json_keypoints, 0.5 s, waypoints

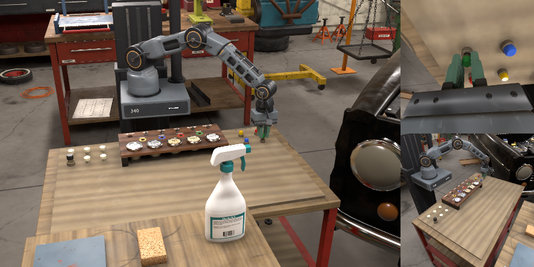R 422 457 51, 1 0 -100, 5 -100 0, 15. Base. Camera 1925 -62 845, -88 15 -45, 17 98 0
{"arm": {"points": [421.2, 457.0, 171.2, 421.1, 475.0, 51.3, 422.8, 439.6, 51.2]}, "base": [0.0, 0.0, 0.000]}

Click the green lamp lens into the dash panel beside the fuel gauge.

{"arm": {"points": [415.6, 398.2, 220.4, 415.7, 411.9, 100.4, 417.0, 385.1, 100.3]}}
